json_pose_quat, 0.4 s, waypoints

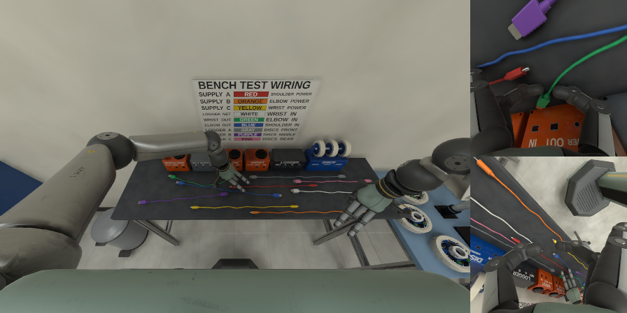R 344 -404 155, 5 17 -98, -81 58 6, 19, tips 0 -19 129, 23 100 131, 0 17 131, -23 100 131. L 547 32 1, 13 -14 -98, 50 87 -6, 13, tips 0 15 128, 23 -102 130, 0 -15 131, -23 -102 129. Base. Head 0 51. Camera 130 -2 706, 63 0 -78, 0 -100 0
{"right": {"position": [0.344, -0.404, 0.155], "rotation": [0.060, -0.452, 0.888, 0.064], "gripper": 0.019, "thumb": [0.000, -0.019, 0.129], "index": [0.023, 0.100, 0.131], "middle": [0.000, 0.017, 0.131], "ring": [-0.023, 0.100, 0.131]}, "left": {"position": [0.547, 0.032, 0.001], "rotation": [0.082, 0.254, 0.962, -0.053], "gripper": 0.013, "thumb": [0.000, 0.015, 0.128], "index": [0.023, -0.102, 0.130], "middle": [0.000, -0.015, 0.131], "ring": [-0.023, -0.102, 0.129]}, "base": [0.000, 0.000, 0.000], "head": [0.002, 0.890]}

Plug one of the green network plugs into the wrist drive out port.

{"right": {"position": [0.344, -0.403, 0.155], "thumb": [0.000, -0.019, 0.128], "index": [0.023, 0.104, 0.128], "middle": [0.000, 0.018, 0.131], "ring": [-0.023, 0.104, 0.128]}, "left": {"position": [0.549, 0.030, 0.001], "rotation": [0.073, 0.252, 0.962, -0.068], "gripper": 0.016, "thumb": [0.000, 0.019, 0.130], "index": [0.023, -0.104, 0.128], "ring": [-0.023, -0.103, 0.129]}, "head": [0.003, 0.888]}
